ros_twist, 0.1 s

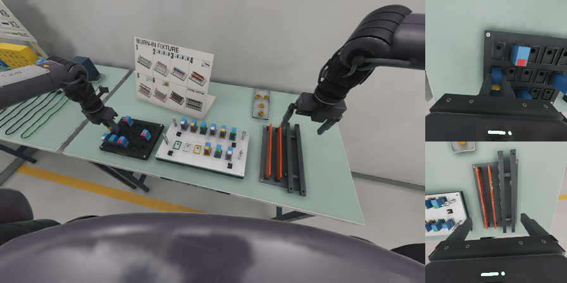R 463 -274 200, 0 0 -100, -17 -99 0, 110. L 520 489 56, 0 0 -100, -16 -99 0, 19. Base. Camera 126 6 603, 54 4 -84, 7 -100 0

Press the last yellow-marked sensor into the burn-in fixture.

right_twist: {linear: {x: 0.000, y: 0.000, z: 0.000}, angular: {x: 0.00, y: 0.00, z: 0.00}}
right_gripper: {position: 0.110}
left_twist: {linear: {x: 0.002, y: 0.004, z: 0.043}, angular: {x: 0.00, y: 0.00, z: 0.00}}
left_gripper: {position: 0.000}
cmd_vel: {linear: {x: 0.000, y: 0.000}, angular: {z: 0.00}}
